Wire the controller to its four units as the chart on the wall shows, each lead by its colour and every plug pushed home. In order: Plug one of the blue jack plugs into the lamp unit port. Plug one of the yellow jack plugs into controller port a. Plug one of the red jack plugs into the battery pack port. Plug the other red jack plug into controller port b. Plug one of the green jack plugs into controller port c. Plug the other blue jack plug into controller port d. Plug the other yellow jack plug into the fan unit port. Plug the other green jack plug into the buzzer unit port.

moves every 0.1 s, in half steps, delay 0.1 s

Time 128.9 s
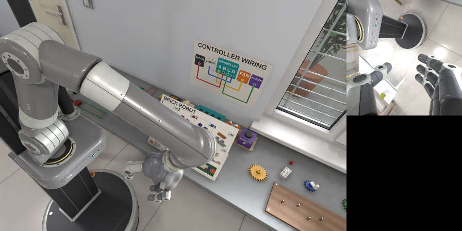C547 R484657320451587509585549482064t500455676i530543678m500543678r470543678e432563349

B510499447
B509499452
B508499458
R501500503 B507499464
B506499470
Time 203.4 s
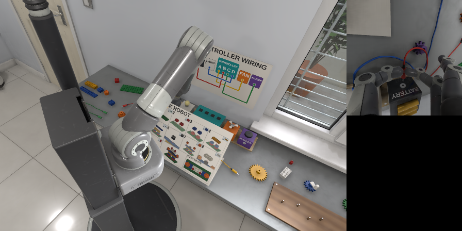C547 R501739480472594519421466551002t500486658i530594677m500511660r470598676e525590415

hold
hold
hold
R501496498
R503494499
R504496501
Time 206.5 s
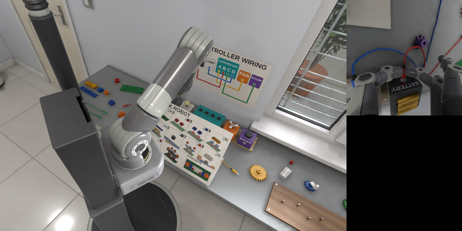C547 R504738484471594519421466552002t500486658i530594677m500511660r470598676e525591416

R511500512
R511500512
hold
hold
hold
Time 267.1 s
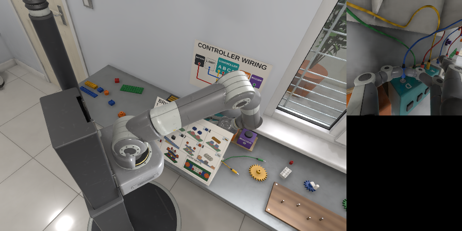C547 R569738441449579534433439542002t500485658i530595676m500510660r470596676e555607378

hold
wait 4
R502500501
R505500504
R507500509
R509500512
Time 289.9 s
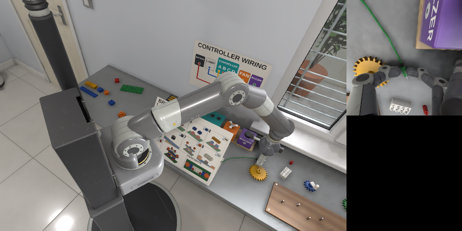C547 R632747401500600497556503583010t500480658i530625657m500514660r470625657e557617391

Rt500505500m500495500
Rt500502500m500495500
R499504502t500506496i500498502m500491494r500497502
R499498502t500512493i500495505m500482487r500494505
R497490501t500517489i500492506m500475480r500493506
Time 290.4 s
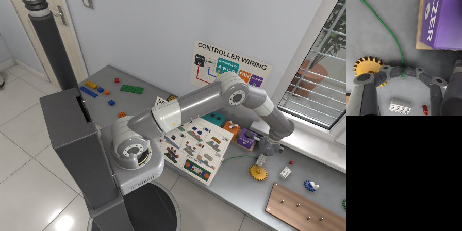C547 R632747401499600497556503583004t500483658i530624658m500510660r470623659e557616391

R497478497t500516490i500492507m500475481r500492506
R494470492t500518489i500492506m500473480r500492506
R490466486i500492506r500492506
R491466484i500492506r500492505
R489468483i500492505r500492505
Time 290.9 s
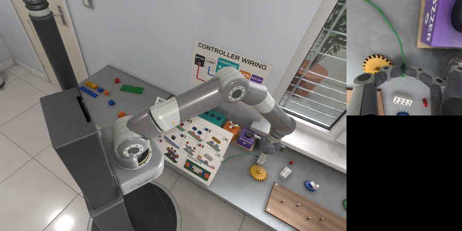C547 R631740399500600497556502583003t500483658i530612667m500510661r470612667e555611389

R492478487i500494504r500492505
Ri500497502r500492505
R498498499i500497502r500492504
R500500500
Ri500499500
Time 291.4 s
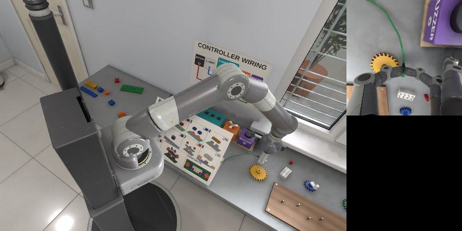C547 R629736397500600497556502583003t500484658i530605672m500510661r470599675e553606388

R498498499502502501500r500497501
R496494499505504498500i500499500r500497501
R492488497511508493500i500497502e486470486
R486480497517514487500i500495502
R479474499523516483500
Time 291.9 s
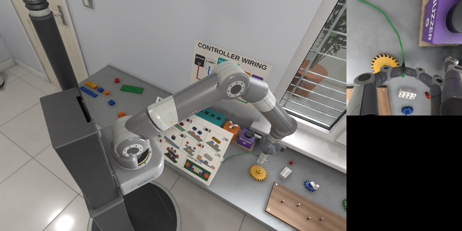C547 R628734397504600503560495580003t500484658i530602673m500510661r470595676e551603386

R475472498529512478500
R475476500529500476500i500496501
R478484503526484481500
R483490507522470485500
R488498511524454487500e509518391
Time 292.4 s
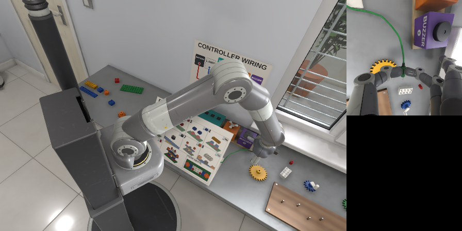C547 R623729398521594527556466576003t500484658i530595676m500510661r470594676e545589366

R489504513524442492500e519540392
R490506516524432493500
R491508518527424495500
R488510517528422499500
R486510514527422503500
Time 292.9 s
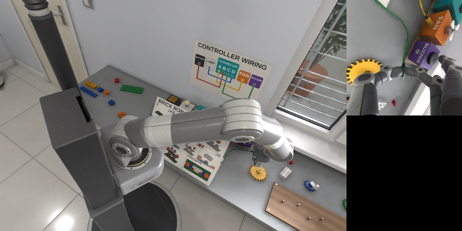C547 R619730403502584554502446584003t500484658i530595676m500510661r470594676e550601341

R481510517523422506500
R472514520518422509500
R466518520514424509500
R462520523509430510500
R466522524506438508500
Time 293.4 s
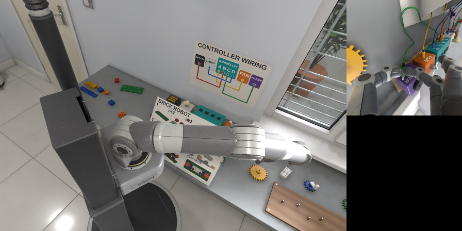C547 R611733408457573553453431556003t500484658i530595676m500510661r470594676e562626342

R476522521502456505500
R488520517501474504500
R496516511
R501512509499496502500
R502506505
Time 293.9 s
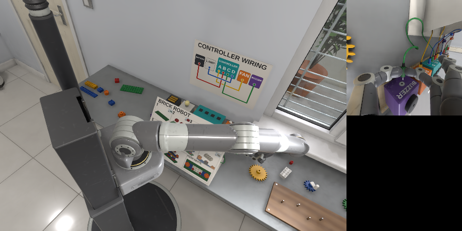C547 R607738413440570540442428539003t500484658i530595676m500510661r470594676e566640356

R503502503
hold
hold
R502500501
hold
hold
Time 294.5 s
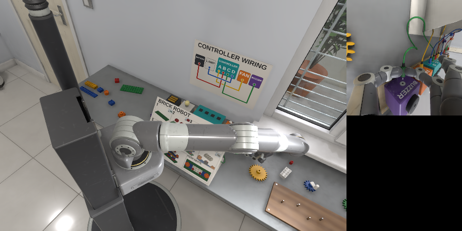C547 R607738413440570539442428539003t500484658i530595676m500510661r470594676e567642358

hold
R501500503
R504500506
R506500508
R504500508
R504500508
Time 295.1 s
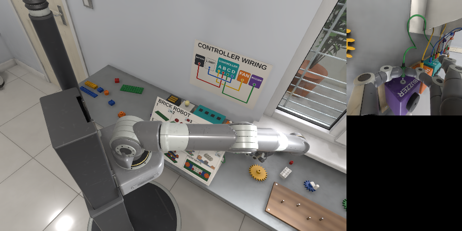C547 R608738415440570539442428539003t500484658i530595676m500510661r470594676e567643359

R504498506
R502500505
R501500504
hold
hold
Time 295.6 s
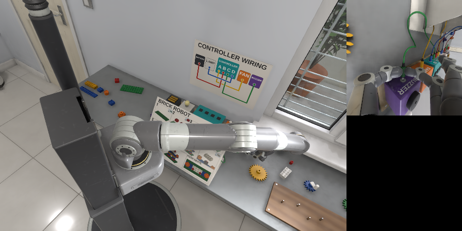C547 R609738416440570539442428539003t500484658i530595676m500510661r470594676e567644360

hold
R502498505
R504498508
R505500510
R507500511
R508500513
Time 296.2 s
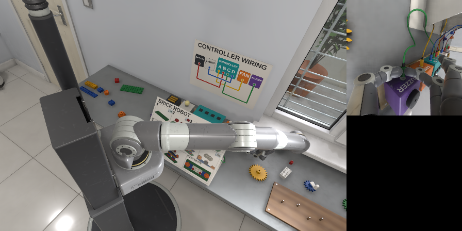C547 R610738417440570539442428539003t500484658i530595676m500510661r470594676e567645362

R508500513t500517490i500500501m500472479
R508500513
R507500509
R506500508
R506500508
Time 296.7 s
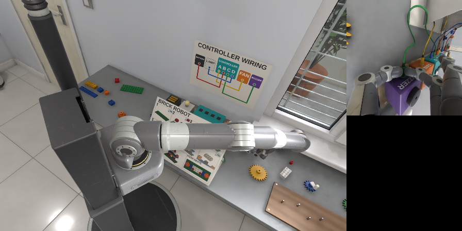C547 R611738419440570539442428539003t500484658i530595677m500511661r470594676e567648364

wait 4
R504498506
R503500503
R501500503
R500500500
R498500499
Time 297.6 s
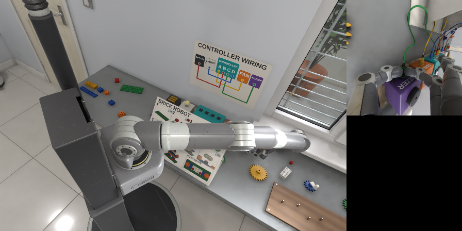C547 R611738419440570539442428539003t500484658i530595677m500511661r470594676e567647364

hold
hold
R499500497501500503500t500513491m500478485
Rt500505498m500492496
R498502499501500503500t500499500m500501500
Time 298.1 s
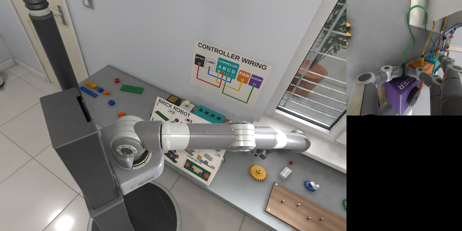C547 R611738419439569540443427538003t500484658i530595677m500511661r470594676e567648364

Rt500498500m500502500
Rt500496500m500504500
Rt500495500m500505500
R501498498t500490499i500515492m500512499r500514493
R504494495t500494499i500517491m500509499r500517491
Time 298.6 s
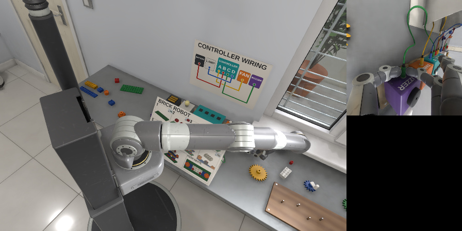C547 R610738418439568540443427538011t500480659i530595677m500515661r470595676e567649364

R506488489i500517490m500506499r500517490
R507482486t500499500i500513491m500501500r500516489e499498485
R512470477499500497500t500501500i500510492r500514490
R516460465496502492500i500509493m500499500r500510492
R521446452492506487500i500507494r500505495
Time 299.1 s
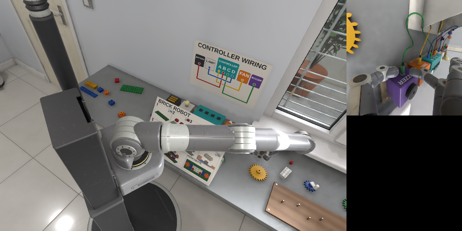C547 R613733414440570540442428539023t500475658i530618663m500522660r470621660e567647361

R522438444487510483500
R523432434483512477500i500503497r500502498
R522430425480512474500
R522426419478514473500
R523428417478514473500
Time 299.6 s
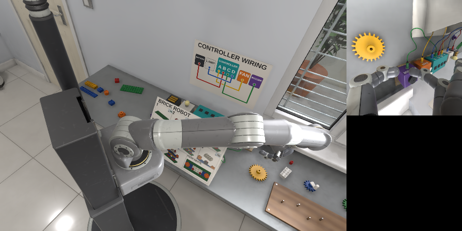C547 R620716396460585534434448554022t500476658i530624657m500522660r470625656e561621349

R520434420477512475500
R517442428476512477500
R512454443479512480500
R508466458483510483500
R507478473488506487500
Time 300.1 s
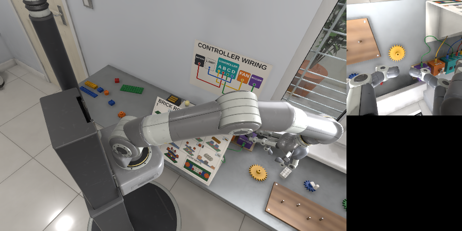C547 R625700376484597519433475570022t500476658i530625657m500522660r470625656e548597343

R505488485490504492500
hold
hold
hold
hold
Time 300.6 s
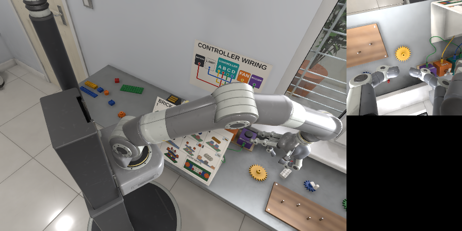C547 R626698373489599513434483573022t500476658i530625657m500522660r470625656e544592344

hold
hold
hold
hold
hold
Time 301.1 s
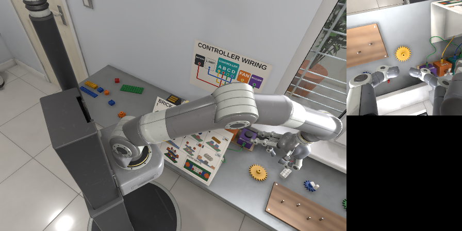C547 R626698373489598513434483573022t500476658i530625657m500522660r470625656e544592344

done
